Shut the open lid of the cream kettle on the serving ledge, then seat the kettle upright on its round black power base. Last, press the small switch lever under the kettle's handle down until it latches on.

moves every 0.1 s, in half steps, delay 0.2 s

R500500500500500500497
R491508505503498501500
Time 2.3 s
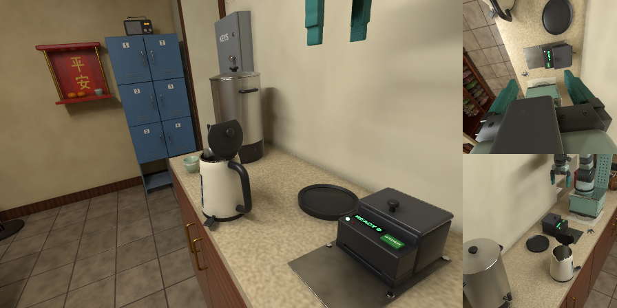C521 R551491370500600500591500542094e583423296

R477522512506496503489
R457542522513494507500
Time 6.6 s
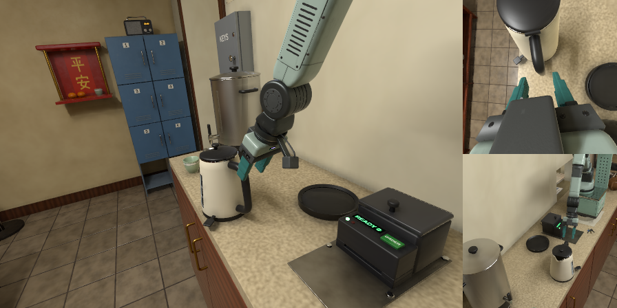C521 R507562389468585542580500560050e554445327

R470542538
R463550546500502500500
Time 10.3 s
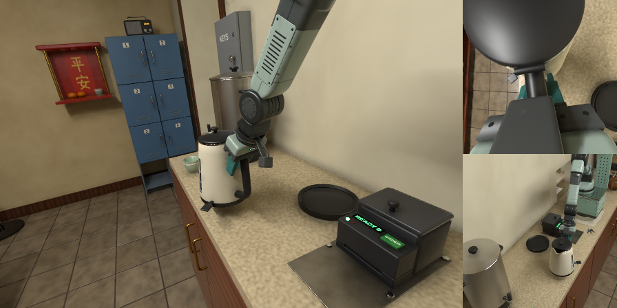C521 R498566404469584544582500558028e548455334

R563486494505530504500
R569486493505532504500
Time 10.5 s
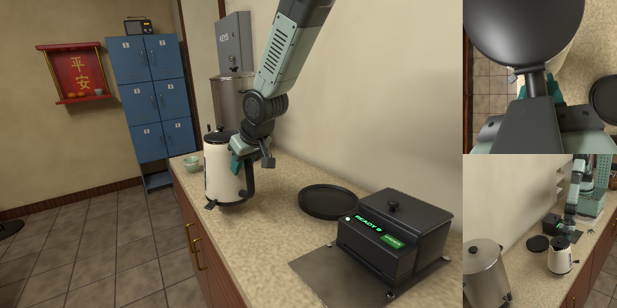C521 R502566403472584546586500552028e547454331

R571488493505534504500
R573488493506536503500
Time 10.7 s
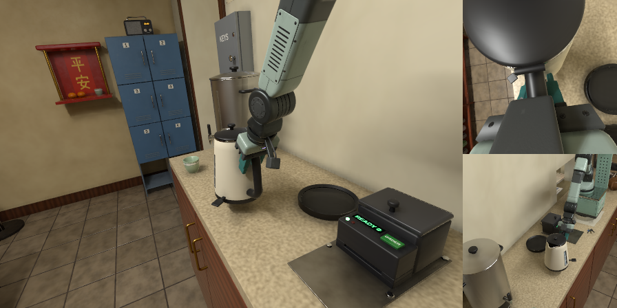C521 R509565402477584550591500541028e545452328

R572492492505534502500
R572494492504534503500
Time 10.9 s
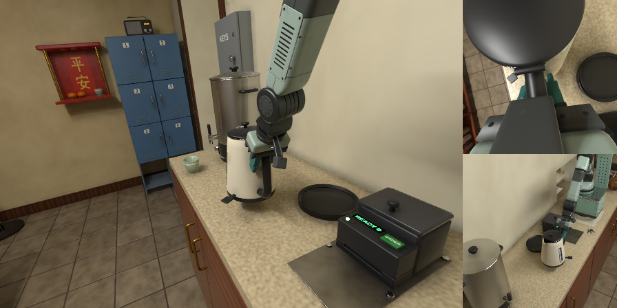C521 R516564401484584552596501528028e543450325

R575498492505534504500
R575500492506536503500
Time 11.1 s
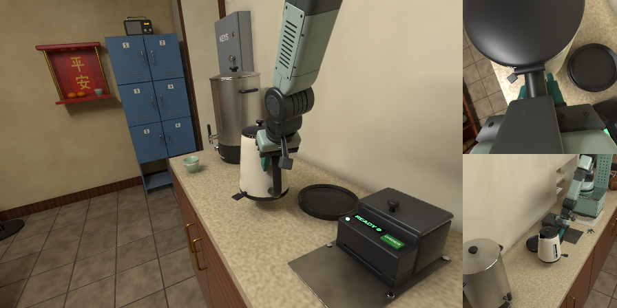C521 R524564400491584553599501515028e541450321

R572502492507534501500
R573506489504534500500
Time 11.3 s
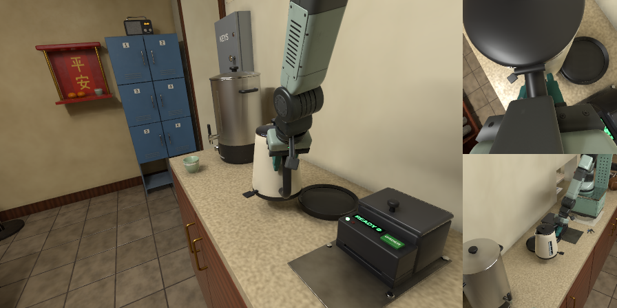C521 R533565399497585553600502501028e541449320

R574508491504534500500
R565506491506532499500
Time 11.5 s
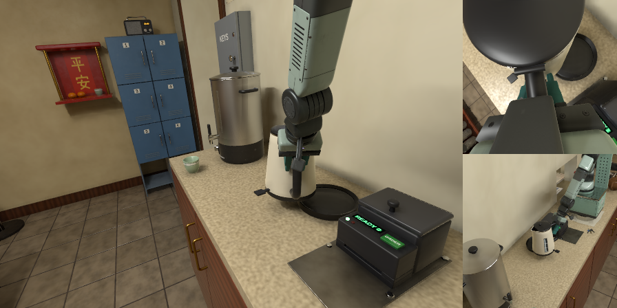C521 R540566398505584554599502488028e539450319

R557504493507528501500
R542502494506520499500
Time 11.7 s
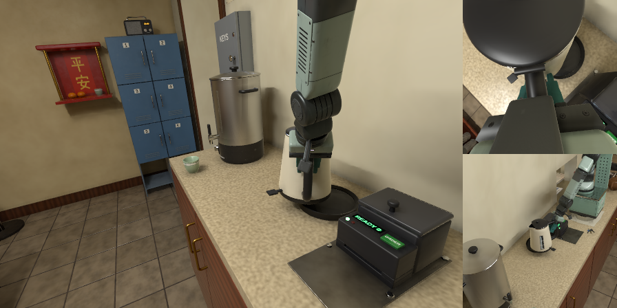C521 R548567397511585551597502474028e537451319

R531498495506514499500
R518496495507508496500
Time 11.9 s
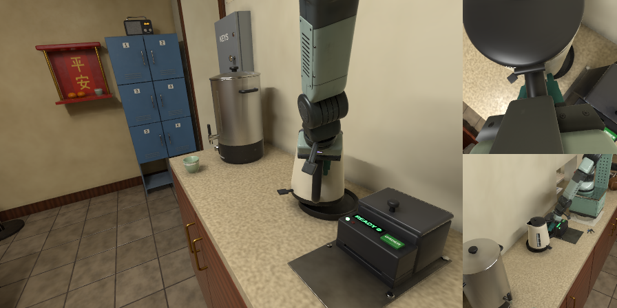C521 R555569396517585550593503464028e536453320

R509494500
hold
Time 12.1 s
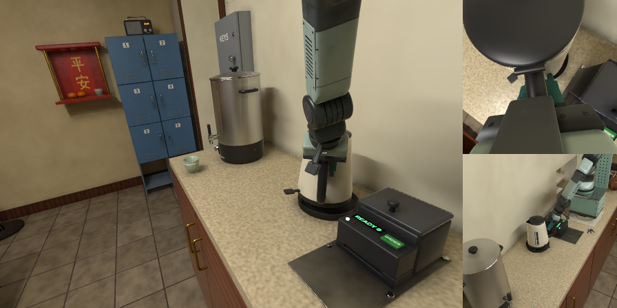C521 R558569395519585549591503458028e536453320

hold
R500492500506500495500
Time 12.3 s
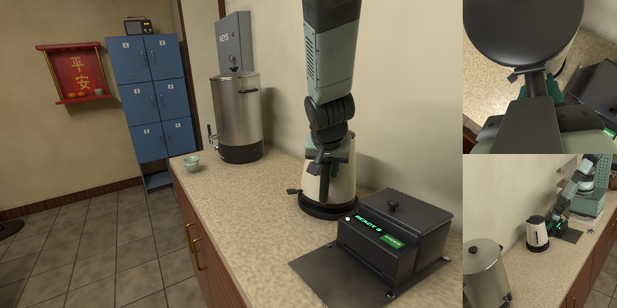C521 R559570395521585549590503457028e536454320

hold
R498492501509500495500
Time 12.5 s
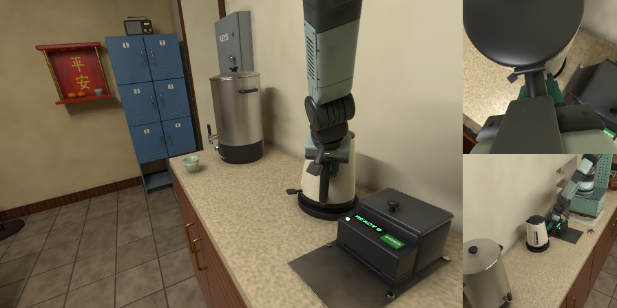C521 R559570395520585549590503457028e536453321

R501492502509500495500
hold
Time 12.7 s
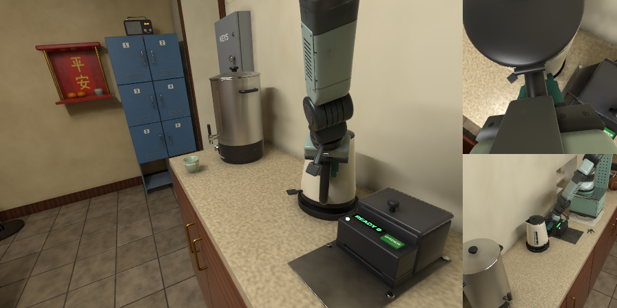C521 R559570395521585548590502457028e535454320

hold
hold
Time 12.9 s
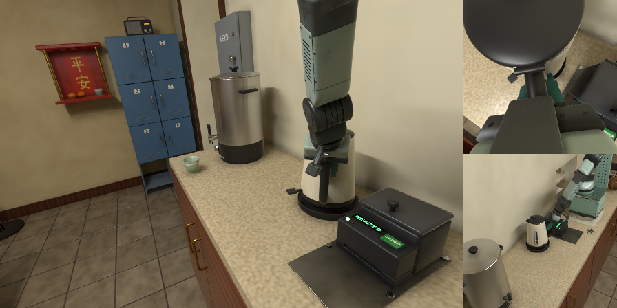C521 R559570395522584549590502457028e534455319

hold
R503492501
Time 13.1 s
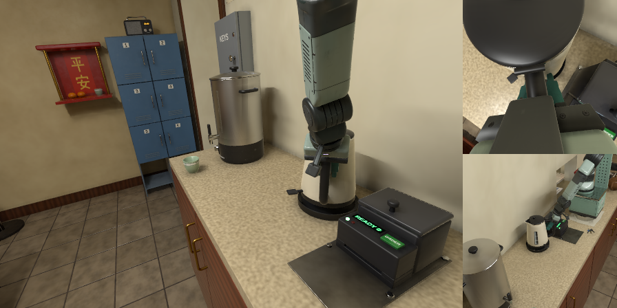C521 R559570395522584549590502457028e534455319

hold
hold
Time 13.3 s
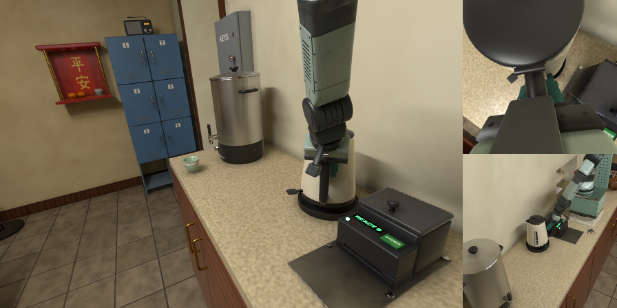C521 R559570395522584549590502457028e534455319

hold
R501500502503500496500
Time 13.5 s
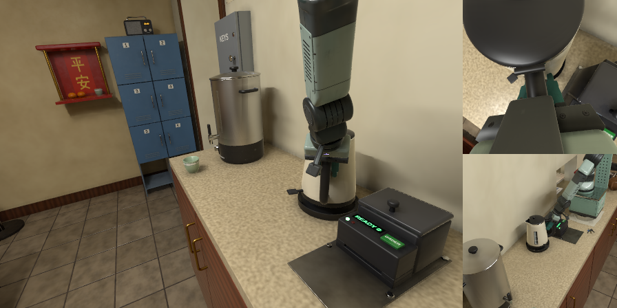C521 R559570396522584549590501457028e534455320

R501510502502500495500
R501514502
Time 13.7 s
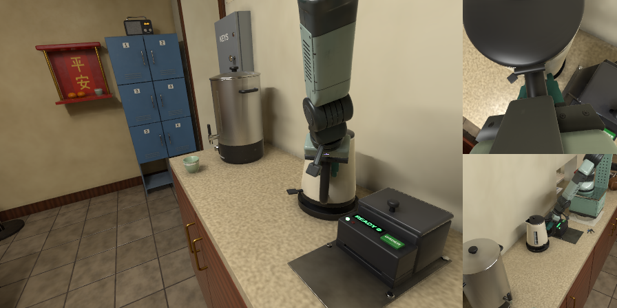C521 R559570396522584549590502457028e534455320

R500512500505500497500
R500506500
